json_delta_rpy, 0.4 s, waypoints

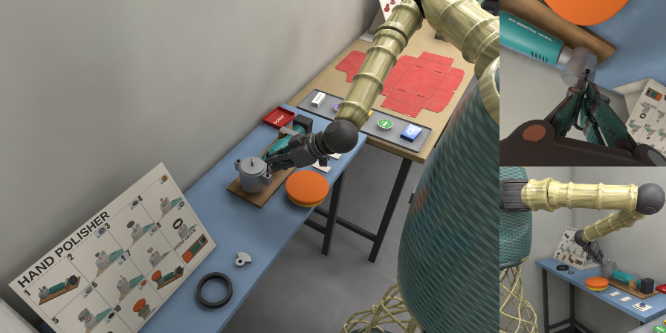R 594 -130 160, 74 20 -64, -25 97 0, 5. Base. Camera 162 527 929, 44 -55 -71, -80 -59 -4

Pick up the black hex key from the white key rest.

{"arm": {"position": {"x": -0.5, "y": -0.2, "z": -2.8}, "grip": 0.00}}
